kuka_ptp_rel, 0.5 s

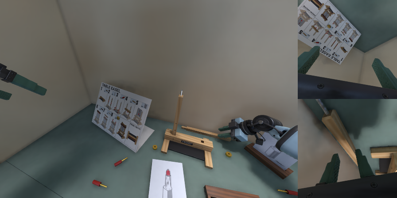R joints 89 59 -64 72 -82 52 116, 647 -423 57, 48 39 -79, -83 48 -27, 33. L joints 108 64 -29 115 86 -107 44, 486 362 406, 57 -14 -81, 4 99 -15, 110. Torso joints 362. Base. Camera 220 0 546, 86 0 -52, 0 -100 0

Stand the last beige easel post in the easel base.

R: PTP_REL {A1 -0.53, A2 -4.66, A3 -0.36, A4 -5.48, A5 -0.53, A6 -1.37, A7 -2.09}
